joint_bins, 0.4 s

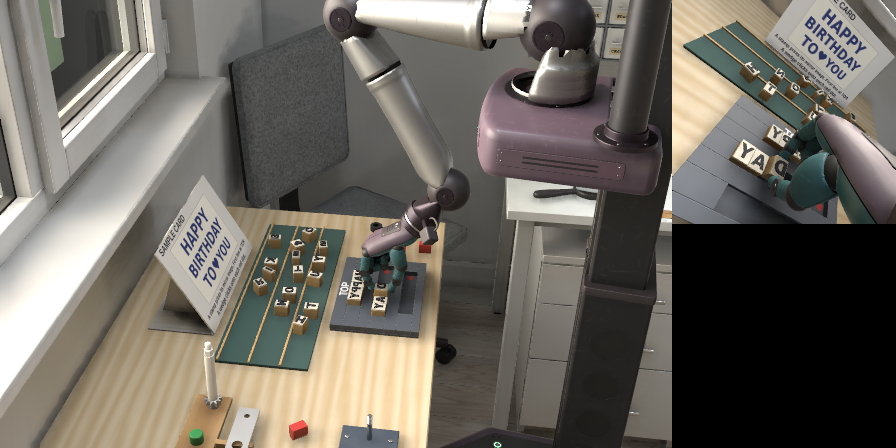R joints 10 94 3 121 -9 -71 -14, 320 24 39, 0 0 -100, 99 14 0, 11, tips 16 29 124, 16 65 125, 6 45 63, -10 43 56, -22 42 51. Torso joints 910. Base. Camera 11 1352 986, 25 -82 -51, -96 -29 0

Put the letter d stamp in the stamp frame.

128 129 128 127 128 128 128 0 128 128 128 128 128 128 128 128 128 128 128 128 128 128 128 128 128 128 128
